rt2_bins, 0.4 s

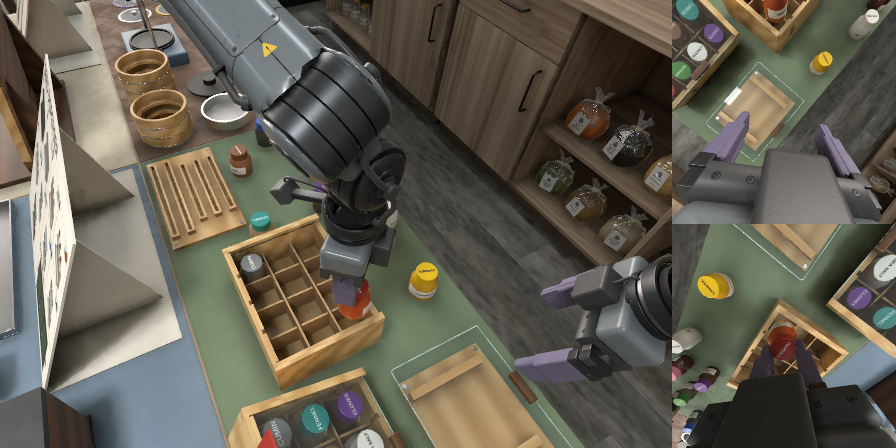R 423 -7 938, 0 0 -100, 100 2 0, 33. L 430 228 969, -11 -41 -91, -97 25 0, 94. Base. Camera 711 61 1415, -61 -19 -77, -31 95 1

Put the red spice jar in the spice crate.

0 128 128 123 128 128 128 193 128 128 128 128 128 128 0 128 128 128
